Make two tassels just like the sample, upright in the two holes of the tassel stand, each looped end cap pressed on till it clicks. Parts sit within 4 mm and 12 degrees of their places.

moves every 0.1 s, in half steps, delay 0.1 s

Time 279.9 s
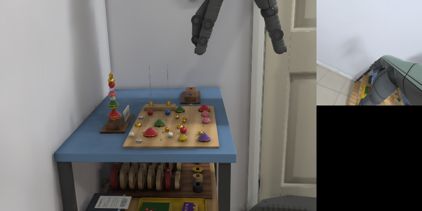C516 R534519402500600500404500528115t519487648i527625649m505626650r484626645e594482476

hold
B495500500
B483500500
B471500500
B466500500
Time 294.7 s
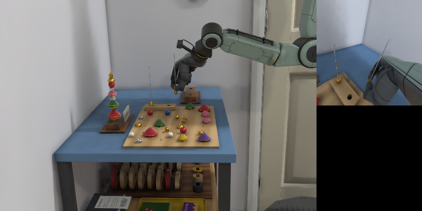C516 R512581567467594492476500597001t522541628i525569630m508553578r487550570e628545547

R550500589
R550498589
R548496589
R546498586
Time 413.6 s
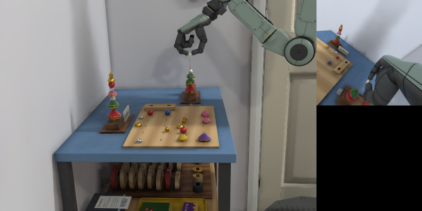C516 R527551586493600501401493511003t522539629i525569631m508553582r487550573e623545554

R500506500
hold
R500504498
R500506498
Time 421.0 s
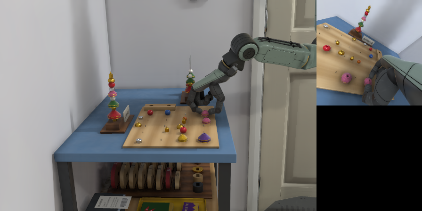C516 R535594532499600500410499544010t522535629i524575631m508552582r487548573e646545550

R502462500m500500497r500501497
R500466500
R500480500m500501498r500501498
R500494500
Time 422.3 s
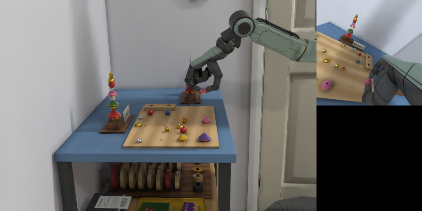C516 R535577542499600500410500544011t522535629i524575631m508554576r487552568e645545548

R497432578
R496432580
R495436585
R493442591
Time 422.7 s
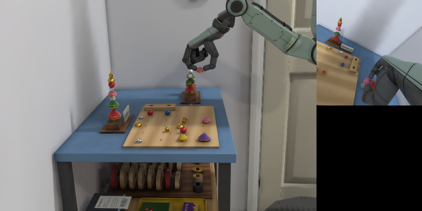C516 R535562560499600499410500544011t522535629i524575631m508554576r487552568e639546546

R494452596
R496462598
R494476604
R494488606
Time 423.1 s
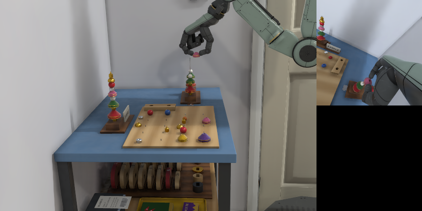C516 R533551581499600499410500544011t522535629i524575631m508554576r487552568e627545550

R497496602
R498498597
R499500578
R500500558
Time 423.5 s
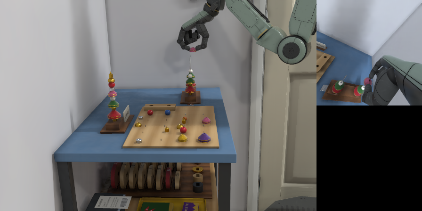C516 R532549603500600499410500544011t522535629i524575631m508554576r487552568e618544558

R500500541
R501500529
R500500516
hold
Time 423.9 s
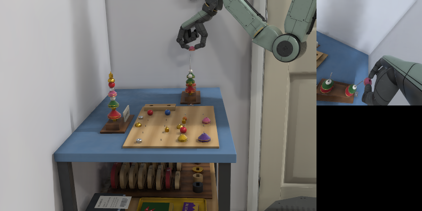C516 R532549614500600500410500544011t522535629i524575631m508554576r487552568e616543562

hold
hold
hold
R497500495
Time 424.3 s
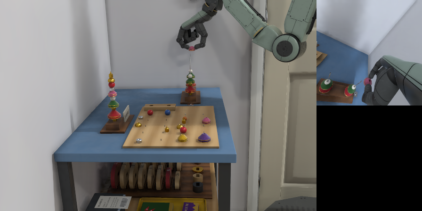C516 R532549614499600500410499544011t522535629i524575631m508554576r487552568e616543562

R496502491
R495502488
R495502488
R494502490
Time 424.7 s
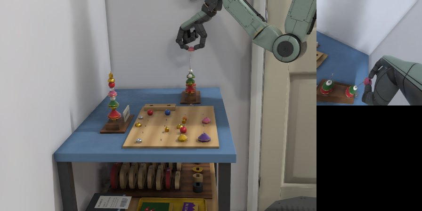C516 R531550612499600500410499544011t522535629i524575631m508554576r487552568e616543562

R496502493
R497502495
R499502496
R499504498
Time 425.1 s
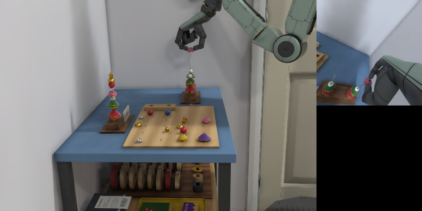C516 R531550611499600500410499544011t522535629i524575631m508554576r487552568e616543561

R500506500
R500506502
R500504502
R502504500
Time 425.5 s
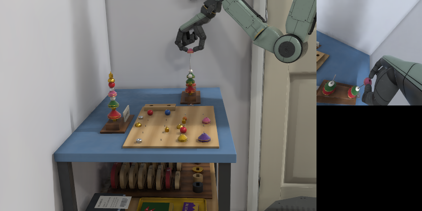C516 R530552611500600500410500544011t522535629i524575631m508554576r487552568e616543561

R502506499
R500506500
R500506500
R500506498
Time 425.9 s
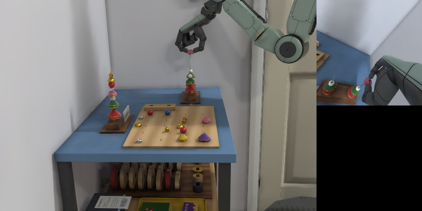C516 R531553611499600500410499544011t522535629i524575631m508554576r487552568e617543560

R500506498
hold
hold
hold
R500510500
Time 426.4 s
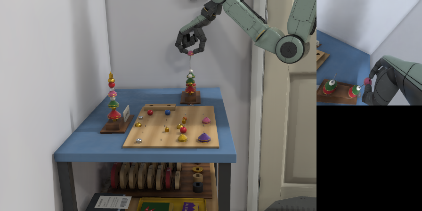C516 R531554611499600500410499544011t522535629i524575631m508554576r487552568e618543560

R498524500
R498538500
R500546500
R500546500
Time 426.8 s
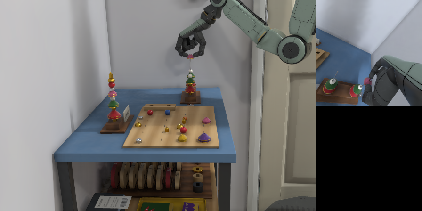C516 R530559611500600500410500544011t522535629i524575631m508554576r487552568e620544558

R500540500i500497499
R500530500t500501500i500499500
R500518500t500499500i500501500
R500510500
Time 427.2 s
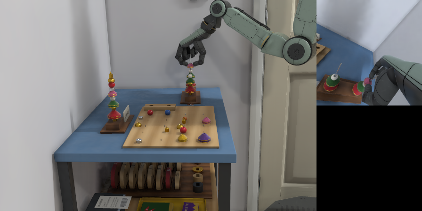C516 R530567611500600500410500544011t522535629i524575631m508554576r487552568e623545556

Rt500498500
Rt500496500i499505500m500499505r500498505
R500500500t500493501i499508500m500498509r500499506
Rt500496500m500498509r500499506
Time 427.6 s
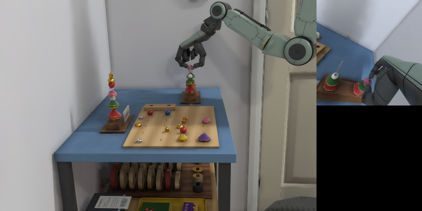C516 R530569611500600500410500544014t522532629i523577631m508554577r487551569e624545555

Rm500500507r500499506
R500496500t500501499m500500504r500498505
R500482500m500501503r500499504
R500464500
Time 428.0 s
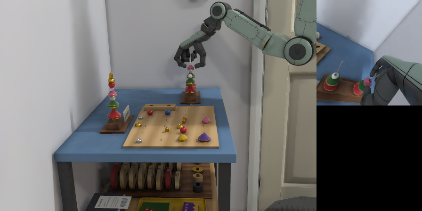C516 R530569611499600500410499544021t522528629i523583631m508552588r487549578e624545555

R500442500
R500426498
R500424484
R502436461i500499500
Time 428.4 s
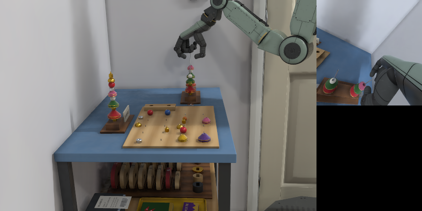C516 R530557611499600501410499544020t522529629i523584631m508553589r487549579e619544558

R501462430
R504492404
R505510392
R505518392
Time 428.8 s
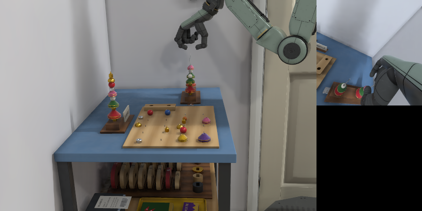C516 R531548597499600501410499544020t522529629i523583631m508553589r487549579e619544555

R505530398
R506540404
R505544408
R505544408
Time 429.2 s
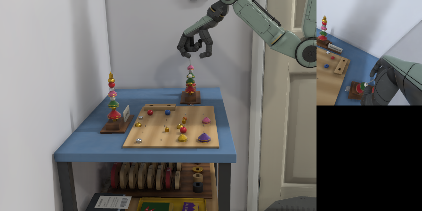C516 R532554574500600501410499544020t522529629i523583631m508553589r487549579e630546548

R505544406
R506542404
R508542405
R508544405
